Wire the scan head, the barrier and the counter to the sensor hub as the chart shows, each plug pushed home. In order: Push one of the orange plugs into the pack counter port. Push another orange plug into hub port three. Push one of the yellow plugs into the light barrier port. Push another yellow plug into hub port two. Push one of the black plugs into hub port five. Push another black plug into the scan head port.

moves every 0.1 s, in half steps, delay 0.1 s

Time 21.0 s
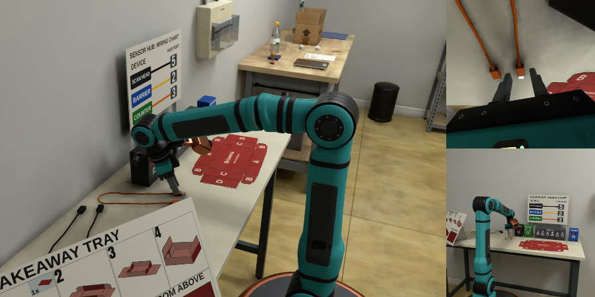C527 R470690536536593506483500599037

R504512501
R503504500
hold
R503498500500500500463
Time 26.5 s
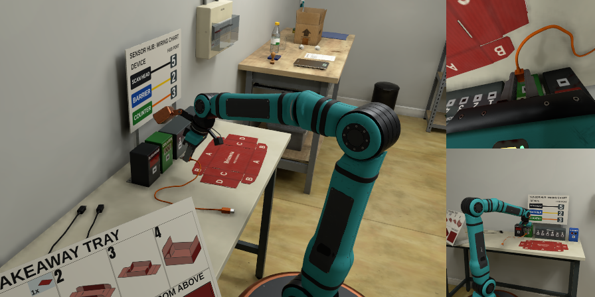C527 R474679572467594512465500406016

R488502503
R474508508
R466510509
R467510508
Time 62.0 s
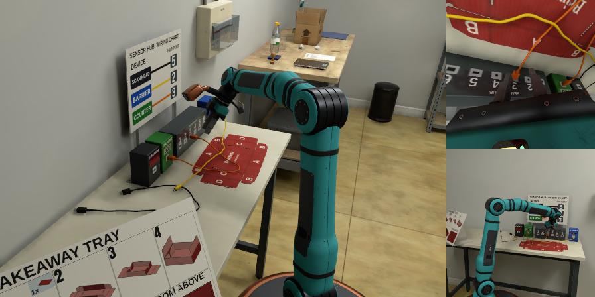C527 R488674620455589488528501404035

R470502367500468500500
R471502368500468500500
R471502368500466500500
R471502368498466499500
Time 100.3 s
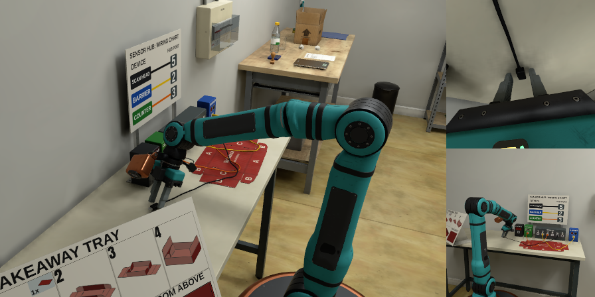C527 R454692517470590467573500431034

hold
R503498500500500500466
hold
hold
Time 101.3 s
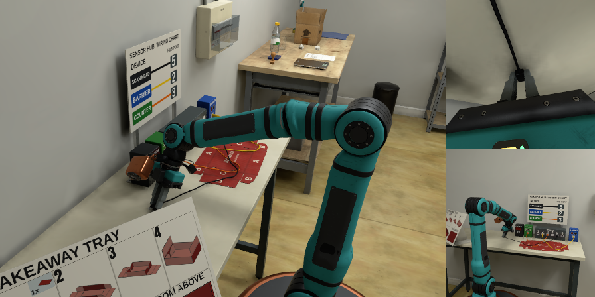C527 R454692517470590468572500431016

R506436509500526500500
R509432522502534501500
R513440532502542501500
R518456543502546501500
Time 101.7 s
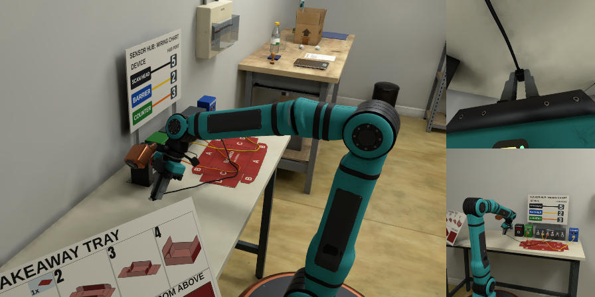C527 R455683518465589472562499422016

R520468550500546500500
R521478556502546501500
R522486557503546500500
R523492560503546500500
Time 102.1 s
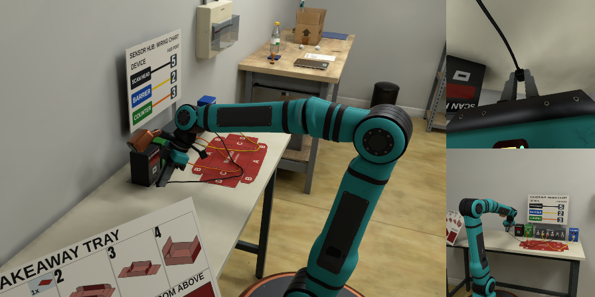C527 R458676528458589484535499406016

R523496560501546498500
R520498560500548500500
R516500559500548500500
R511504558503548500500
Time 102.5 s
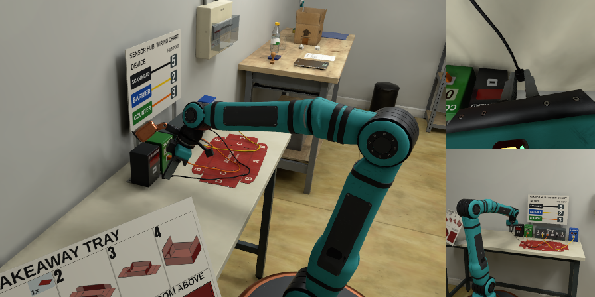C527 R462676537456590495510499401016

R505510556503546500500
R493518552503544500500
R484524545502540501500
R479524532503532500500
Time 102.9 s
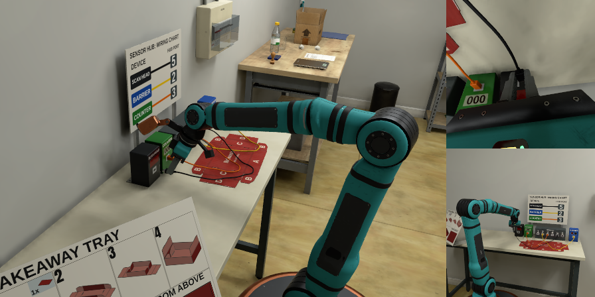C527 R462677547457590508481499402016

R481520518501522498500
R487512508
hold
hold
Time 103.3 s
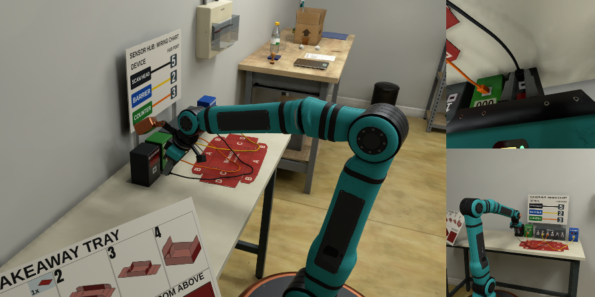C527 R459682551459590515466500406016

hold
R494498505
R483498510
R479498512
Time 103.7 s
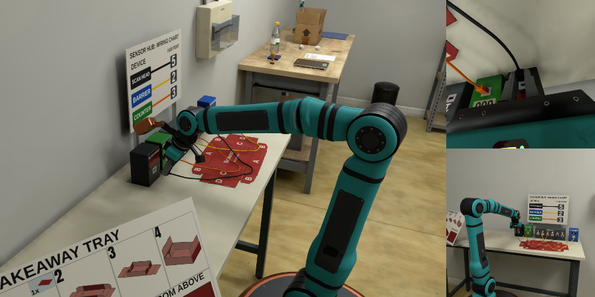C527 R458682552459590515466500406016

R481498508
R485498506
R486496505
R485498506
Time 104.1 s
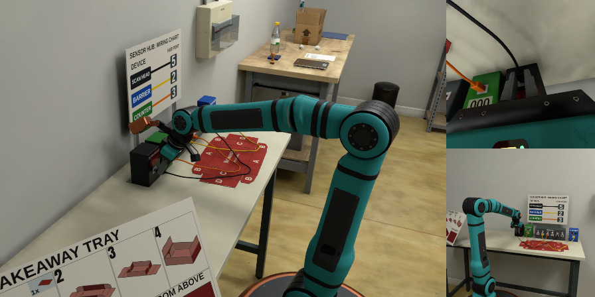C527 R454682553459590515466500406016

R485498506
R482498507
R481498508
hold
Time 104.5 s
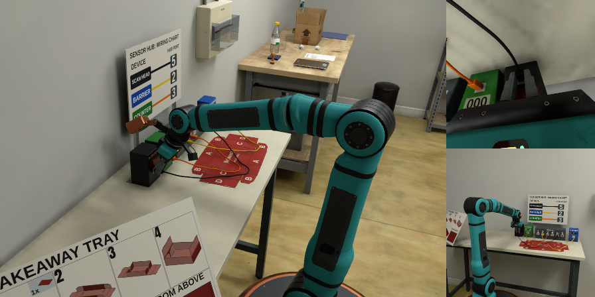C527 R452682554460591515466500406016

hold
R495498504
R502498501
R504498501
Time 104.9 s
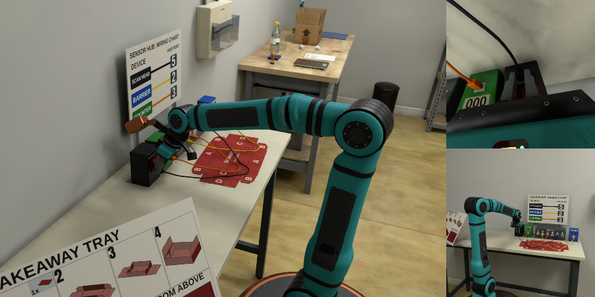C527 R452682554460591514466500406016

hold
hold
R502498501500500503518
hold
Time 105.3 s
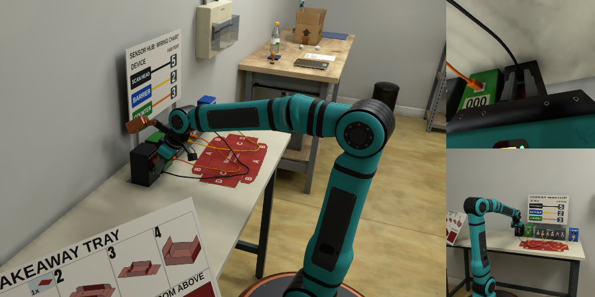C527 R452682554459590515466500406016

hold
hold
hold
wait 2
R508488499500498500500
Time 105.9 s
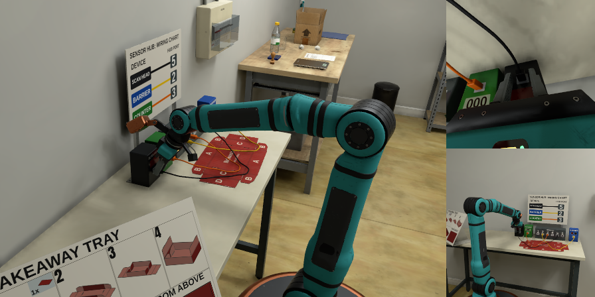C527 R452682554458590515466500406034

R514478495500494500500
R522458481499488502500
R526444465499482504500
R522434434495476506500
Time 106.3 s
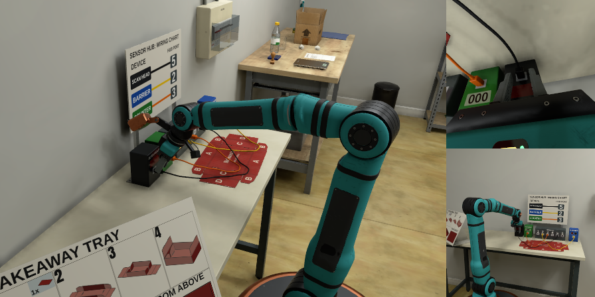C527 R454678552457590513470500404034

R514432408492474507500
R502438387488474506500
R497444378486476505503
R493448372486476505500
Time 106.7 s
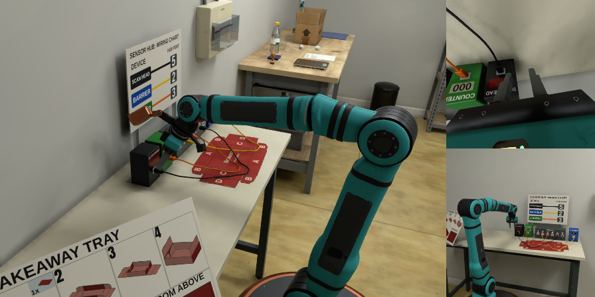C527 R456667536453588502485495401034

R494450371486476505500
R493450370485476504500
R494448371485476504500
R492448371485476504500
